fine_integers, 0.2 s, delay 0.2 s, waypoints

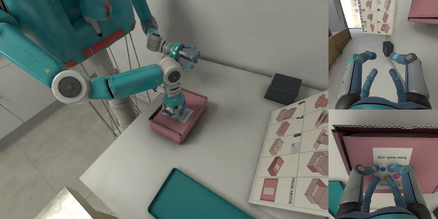R 466 -19 86, 3 0 -100, 68 73 2, 24, tips 0 -21 123, 20 0 123, 0 17 123, -22 0 123. L 420 219 191, 96 14 -26, -8 -73 -68, 44, tips 0 29 123, 29 0 124, 0 -29 123, -29 0 123. Base. Camera 720 -349 605, -45 47 -76, 80 59 -11
46582,-1924,8586,11369,28993,174,2441,0,-2072,12294,2023,0,12282,0,1709,12277,-2210,0,12292,42024,21906,19083,-20241,6685,-14674,4444,0,2899,12314,2902,0,12353,0,-2885,12287,-2933,0,12312,0,0,0

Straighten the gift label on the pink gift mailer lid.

44709,-2131,7870,11432,29148,-9,2751,0,-2088,12338,2066,0,12357,0,1984,12253,-2110,0,12393,42102,21955,19092,-20245,6687,-14669,4460,0,2813,12311,2914,0,12347,0,-2897,12282,-2945,0,12306,38,-8,8
